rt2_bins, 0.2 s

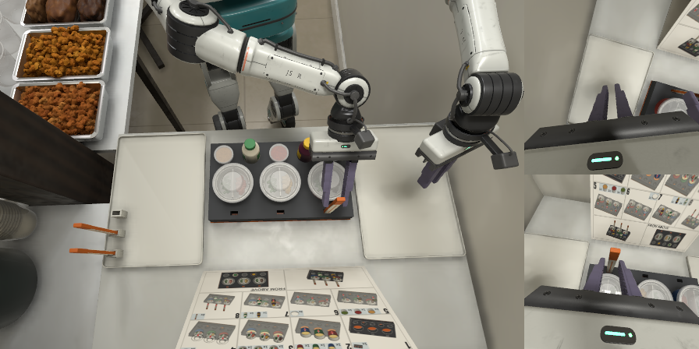R 672 27 141, 62 -18 -76, -28 -96 0, 32. L 694 240 167, 26 4 -97, 15 -99 0, 16. Camera 762 -165 807, -29 7 -96, 30 95 -2

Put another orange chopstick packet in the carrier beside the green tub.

0 106 121 138 129 131 128 191 128 128 128 128 128 128 223
